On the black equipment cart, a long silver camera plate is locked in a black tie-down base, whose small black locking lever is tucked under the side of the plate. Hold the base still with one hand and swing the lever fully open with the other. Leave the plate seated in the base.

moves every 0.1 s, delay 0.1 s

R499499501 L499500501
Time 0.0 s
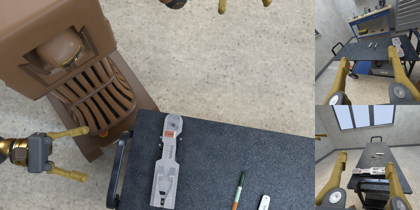C576 R460673259600507496494537407100e332655245 L557665349515520403401506486100e514720402

Le500498508
Le496495524
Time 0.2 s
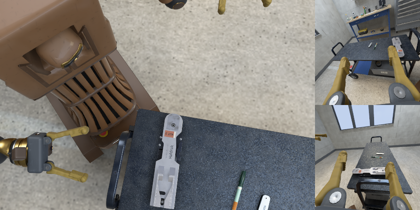C576 R460673259600507496494537407100e332655245 L557665349515520403401506486100e514720402

L499499502e492491539
Le490487545
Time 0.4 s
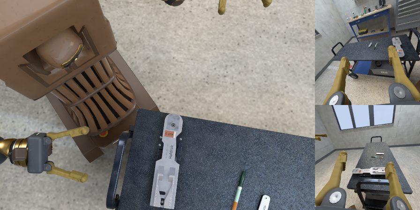C576 R460673259600507496494537407100e332655245 L557665349515521403401506486100e512719409

R499499502 Le490483547
Le491480546
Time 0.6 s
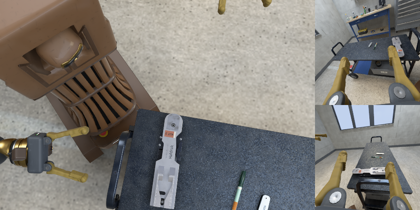C576 R460673259600507496494537407100e332655245 L557665349515521403401506486100e511718413

Le493476544
Le494473542
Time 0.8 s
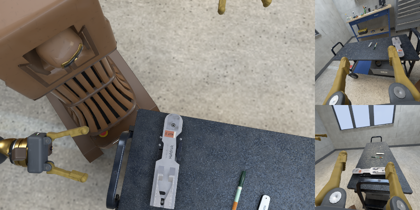C576 R460673259600507497494537407100e332655245 L557665349515521403401506486100e507714425

Le495470539
Le496467537
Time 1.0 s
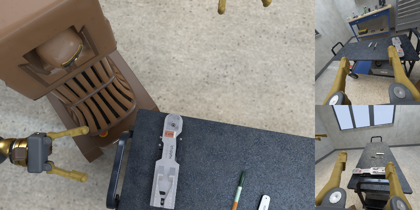C576 R460673259600507497494537407100e332655245 L557665349515521403401506486100e505710432

Le497465535
R503500502498499501500 L498500497501501499500e503466528
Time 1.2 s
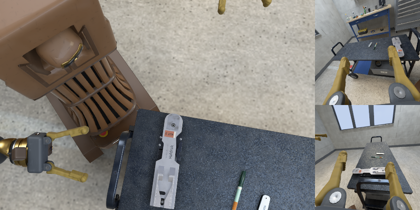C576 R460673259600507497494537407100e332655245 L557665349515521403401506486100e504707435

R508501502494497504500 L494503488504503499500e513470516
R516502502490494507500 L491506478507505498500e524472505
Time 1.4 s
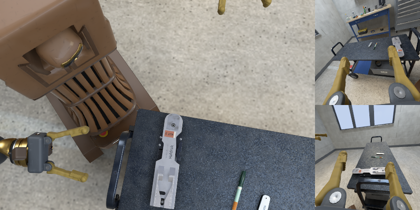C576 R460673260600508497494536407100e332655244 L557665349514521403401507487100e502703440

R521502502486491509500 L488509469510507497500e532469501
R525504503484490510500 L487510465511508496500e538462499
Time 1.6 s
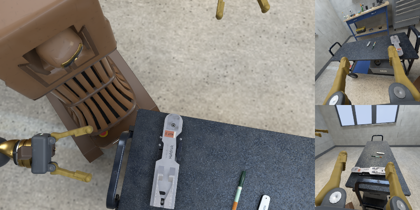C576 R464674260599513501498528404100e337650242 L555667343511527404401509491100e506697442

R526504503482489511500 L486511462512509496500e542457496
R526505503482490511500 L486511461512509496500
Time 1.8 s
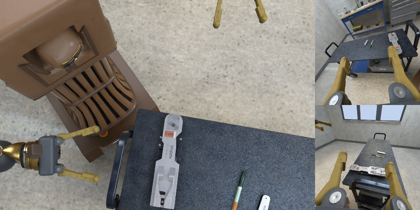C576 R468674260598517505501521402100e339647241 L553668338508532405401511496100e508694443

R526504502482490512500 L486511460512509496500
R525505502482490512500 L486511461512509496500
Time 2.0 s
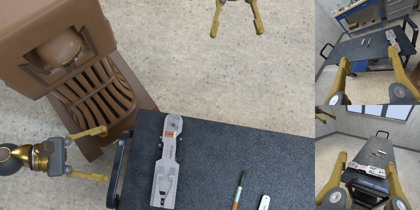C576 R473676260596526509507509401100e349637240 L551671330503540408401514503100e517686441

R524505502482489512500 L486512462512509496500
R524505502483489511500 L486511463513509496500
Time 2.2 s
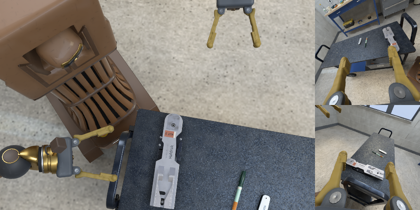C576 R477676260594532512512502401100e353632240 L549672324500545411401515508100e520682440

R525505501483490511500 L486511462513509496500
R525505501483490511500 L486510462512509496500
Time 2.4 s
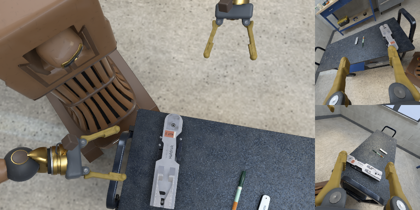C576 R481677261591539514518493402100e359625242 L547674318496551414402517514100e526676437

R525505501482490512500 L487511462512509496500
R525504501482490512500 L486510463512509496500
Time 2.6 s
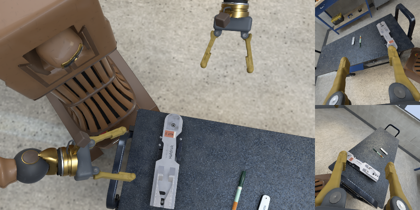C576 R485678260588546515525485404100e367619244 L545676311493557418404518521100e532667432

R525504501482490511500 L486510463512509496500e529436444
R525505502482490511500 L485509463512509496500e525442437
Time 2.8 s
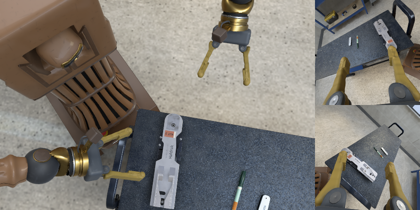C576 R489679260583553515532477408100e375612248 L543678305490563423405518527100e537658426

R524505502482489511500 L484509462512509496500e520446433
R524504502482489511500 L483508461512509496500e516451429
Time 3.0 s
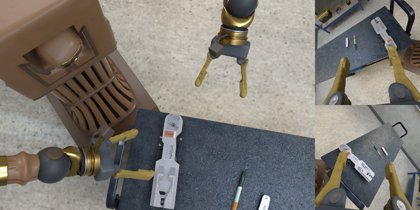C576 R495681261578561514541468414100e386605255 L540681297487570430408518535100e543645414

R524504502482489511500 L484509461512509496500
R524504502482490511500 L485509462512509496500
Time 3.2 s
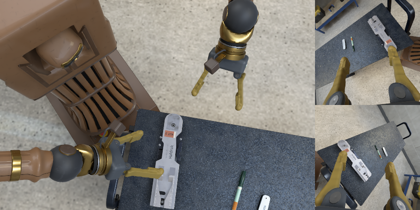C576 R499681261573568513548463421100e393602260 L537682290485576436410517541100e544638404

R524504502482490511500 L485510463512509496500
R524505501482490511500 L486510463512509496500
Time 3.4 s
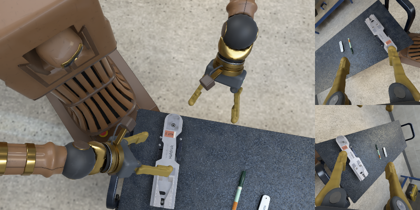C576 R503682261567573510556458428100e400600265 L535684284484580443413516547100e545632394

R524504502483490511500 L486510462512509495500
R523504502484490511500 L487510464511508496500
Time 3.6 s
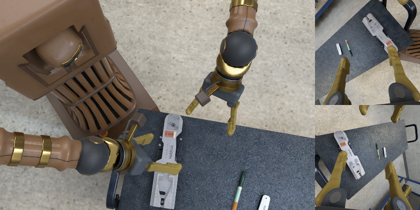C576 R506683261563577507561456434100e404600268 L534686279483584448415515551100e545630389

R521503503485491510500 L489509468510507496500
R515502502488493507500 L492506476508505497500
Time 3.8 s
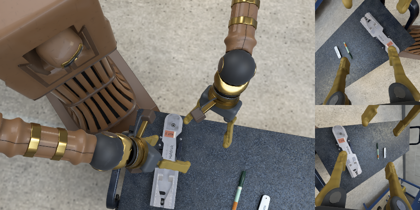C576 R510684261558581503567455442100e410600273 L532688273483587455418513556100e544628378

R508501502
L497501495
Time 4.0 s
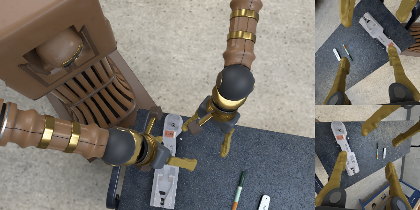C576 R513684261554584500572454448100e416601279 L531689268483590460420511559100e542626368

L498499500
hold
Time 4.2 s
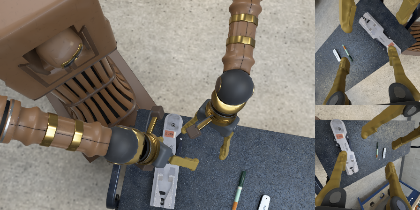C576 R513685261554584499572453449100e416601279 L530689268483590460420511559100e542626367

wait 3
R498498502 L499498503
hold
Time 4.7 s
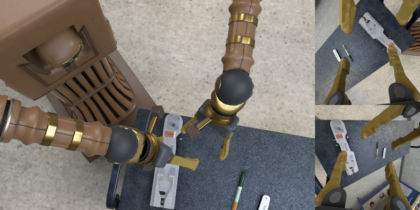C576 R513685261554584499572453449100e416601279 L530689267483590460420511559100e542626367

L498498503
hold
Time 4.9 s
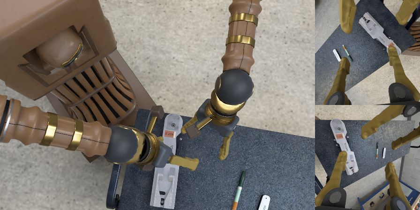C576 R513684261554584499572453449100e416600279 L530689268483590460420511559100e542626368

R499499502 L499499502
hold
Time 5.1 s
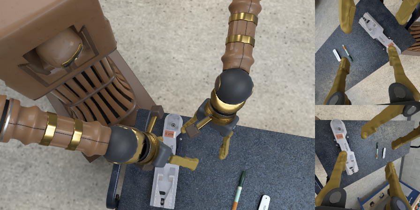C576 R513684261554584499572453449100e416600279 L530689268483590460420511559100e542626368

hold
R499501502 L499501502
R499505502e506520488 L499505502e498510486
R499512502e506527488 L499512502e498517486
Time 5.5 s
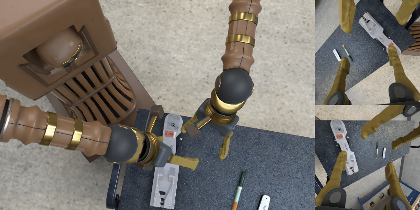C576 R513684261554584499572453449100e416600279 L530689268483590460420511559100e542626368

R499520502e506535489 L499520501e498525486
R499527501e508540490 L499527501e499532486
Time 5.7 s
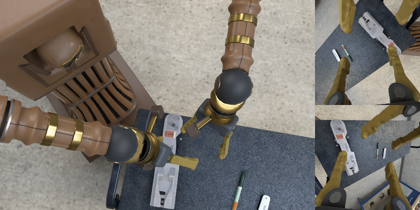C576 R513687261554584499572453449100e416604278 L530691268483590460420511559100e542629368

R499532501e509543490 L499532501e500536486
R499531501e508542490 L499531502e500536487
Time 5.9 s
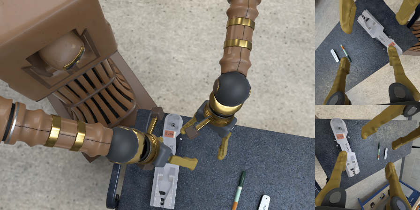C576 R513690261554584499572453449100e416606278 L530695268483590460420511559100e542631368

R499528502e507541490 L499529502e500534487
R499526502e506540491 L499526502e499533487
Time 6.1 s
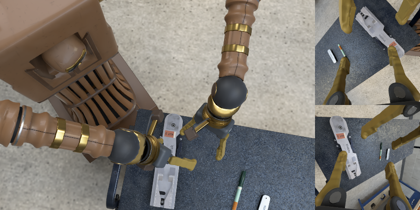C576 R513696261554584499572453449100e417611278 L530700268483590460420511559100e542636367

R499527502e506541491 L499527502e499534487
R499528501e507542491 L499528501e499535487
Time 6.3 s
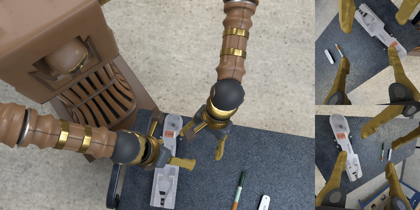C576 R513701261554584499572453449100e417616278 L530705268483590460420511559100e542641367

R499528501e506541491 L499528501e499535487
R499527501e506540491 L499527501e499534487
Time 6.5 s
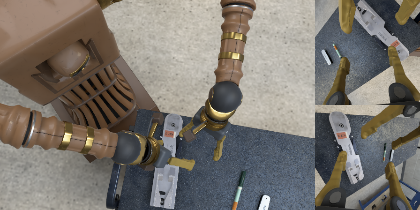C576 R513707261554584499572453449100e417623278 L530711268483590460420511559100e542648367

R499526501e506540491 L499526501e499533488
R499526502e506540491 L499526502e499534488
